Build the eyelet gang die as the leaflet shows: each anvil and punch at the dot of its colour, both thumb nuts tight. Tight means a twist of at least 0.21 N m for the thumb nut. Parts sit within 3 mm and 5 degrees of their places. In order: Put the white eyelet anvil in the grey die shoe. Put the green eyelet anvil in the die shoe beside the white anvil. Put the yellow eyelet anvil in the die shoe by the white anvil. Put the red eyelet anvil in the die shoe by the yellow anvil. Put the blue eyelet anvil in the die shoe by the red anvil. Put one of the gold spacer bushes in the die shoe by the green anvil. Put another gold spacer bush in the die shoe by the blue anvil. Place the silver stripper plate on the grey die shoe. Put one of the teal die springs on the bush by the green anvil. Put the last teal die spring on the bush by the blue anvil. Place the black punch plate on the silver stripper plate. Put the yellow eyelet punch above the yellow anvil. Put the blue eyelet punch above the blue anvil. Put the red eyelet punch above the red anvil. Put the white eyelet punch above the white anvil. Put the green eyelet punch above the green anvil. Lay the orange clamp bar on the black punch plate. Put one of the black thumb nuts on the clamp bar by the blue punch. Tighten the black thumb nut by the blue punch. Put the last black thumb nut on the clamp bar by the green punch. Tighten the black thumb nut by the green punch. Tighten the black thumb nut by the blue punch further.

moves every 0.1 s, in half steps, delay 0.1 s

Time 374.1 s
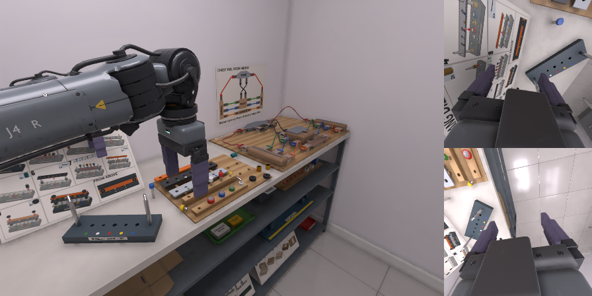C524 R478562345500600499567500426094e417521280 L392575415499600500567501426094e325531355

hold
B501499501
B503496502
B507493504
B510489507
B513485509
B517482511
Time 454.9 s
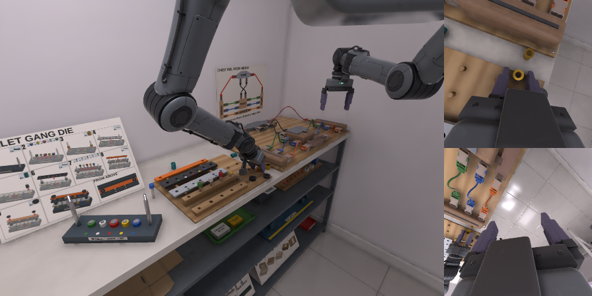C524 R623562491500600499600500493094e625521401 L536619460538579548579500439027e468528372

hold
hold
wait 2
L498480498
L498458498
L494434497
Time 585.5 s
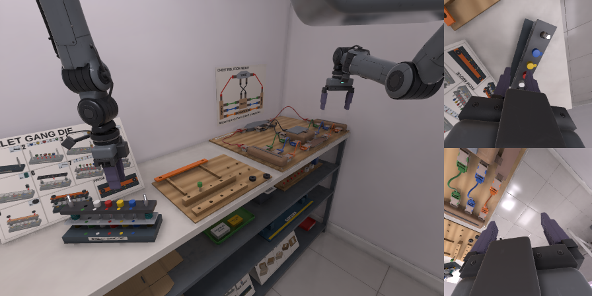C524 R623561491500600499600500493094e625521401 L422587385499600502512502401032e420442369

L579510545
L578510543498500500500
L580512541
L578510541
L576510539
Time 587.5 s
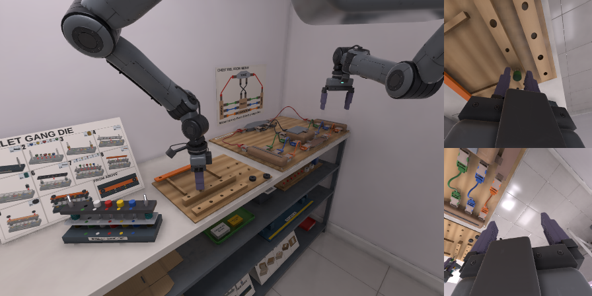C524 R623561491500600499600500493094e625521401 L476609413500600500512500401032e430487381

hold
L500500500500500500468
hold
hold
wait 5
L500494500
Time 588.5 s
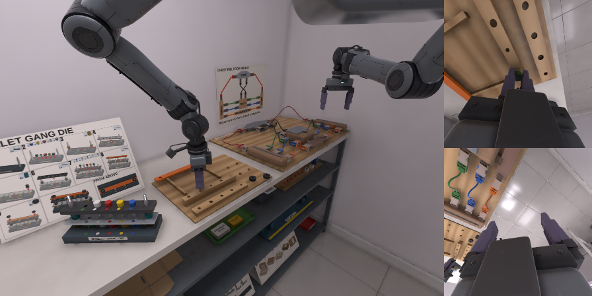C524 R623561491500600499600500493094e625521401 L476609413500600500512500401016e430488381

L500486500
L500478500
L500472502
L500464502
L498454502
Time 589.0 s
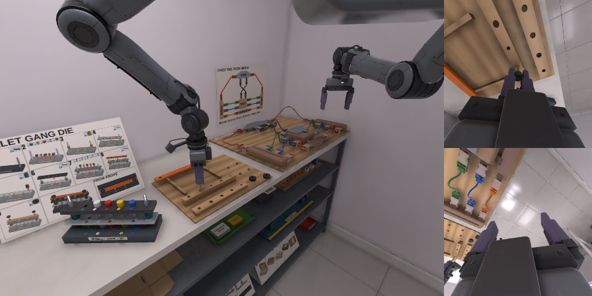C524 R623561491500600499600500493094e625521401 L476604413500600500512500401016e428485381

L492436501
L481424494
L456442482
L431466474
L419482470
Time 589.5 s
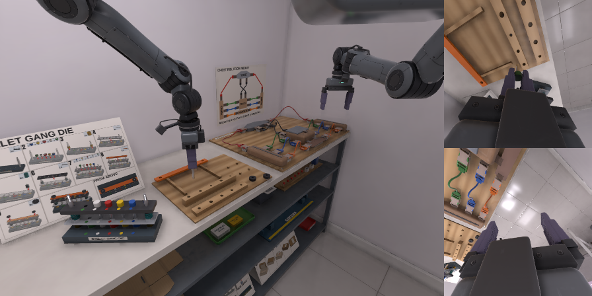C524 R623561491500600499600500493094e625521401 L469588411500600500512500401016e423471378

L417490472
L417492472
L415492470
L413492468
L413490470
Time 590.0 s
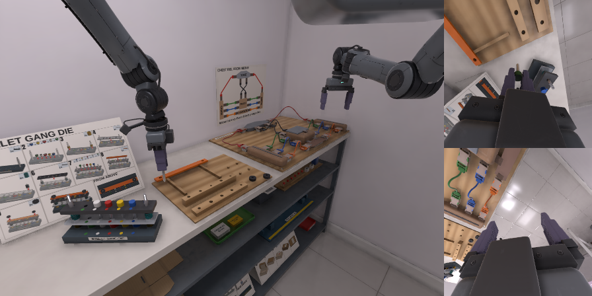C524 R623561491500600499600500493094e625521401 L446585403500600500512500401016e420453372

L413492470
L415494470
L415494470
L415494470500500502500
L415494470
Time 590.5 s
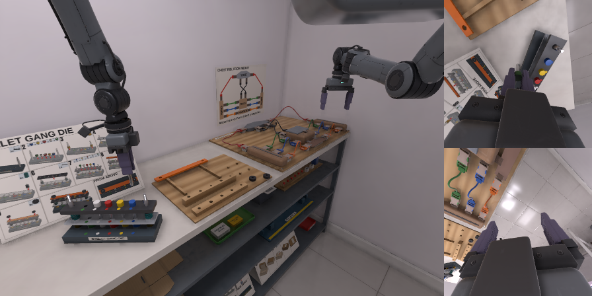C524 R623561491500600499600500493094e625521401 L422583394500600500512500401016e420443369

L417494470
L420498461
L431504450
L453512446
L473518450
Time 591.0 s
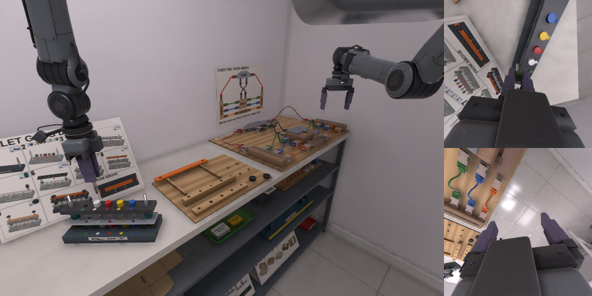C524 R623561491500600499600500493094e625521401 L401583383500600500512500401016e420441368

L484516463
L490510475
L495506488
hold
hold
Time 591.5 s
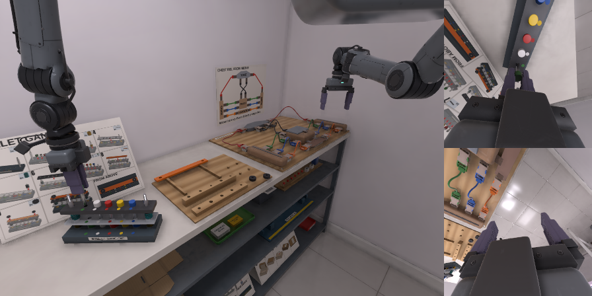C524 R623561491500600499600500493094e625521401 L398586376499600500512500401016e420444368

hold
L498500500
L498502500
L500506500
L502508500
L500512500
L498514500
